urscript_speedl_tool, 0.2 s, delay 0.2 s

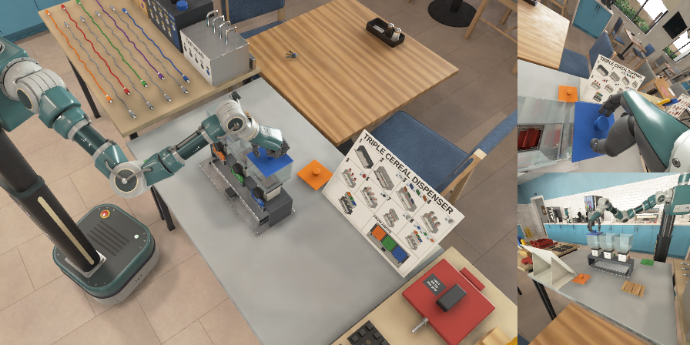R 33 992 781, 2 100 1, 99 -2 13, 50, tips 15 12 125, 24 76 125, 7 77 125, -10 40 65, -21 39 59. Base. Camera 1320, 0 82 58, 100 0 0

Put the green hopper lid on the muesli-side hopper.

speedl(in_tool([0.006, -0.003, -0.257, 0.00, 0.00, -0.04]), a=5)
rq_move(135)
set_thumb([-0.006, -0.049, 0.007])
set_index([0.004, 0.027, 0.003])
set_middle([0.000, 0.027, 0.006])
set_ring([0.000, 0.000, 0.016])
set_little([0.000, 0.001, 0.014])
set_base([0.000, 0.000, 0.00])
